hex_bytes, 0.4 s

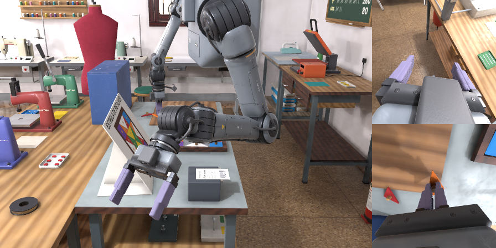R -150 580 1781, 0 100 0, 30 0 -95, 11. L -105 394 600, -40 64 -65, -86 0 52, 94. Base. Camera 1489, 0 34 94, 100 0 0

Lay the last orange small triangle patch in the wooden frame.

939BB67D180D8011D4FFF800800800800800800000800800800
